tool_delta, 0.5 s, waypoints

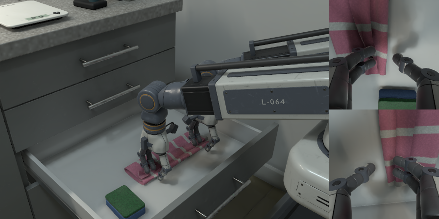R 119 642 857, 0 100 0, -64 0 76, 29, tips 0 -24 145, 12 22 146, -12 22 146. L -29 643 727, -1 100 0, 65 0 -76, 28, tips 0 23 146, 12 -22 146, -12 -22 146. Camera 667, 0 51 86, 100 0 0

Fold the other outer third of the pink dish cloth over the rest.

R500462498500500500501t500499500i500501500m500500500 L500537497500500500501t500500500i500500500m500500500
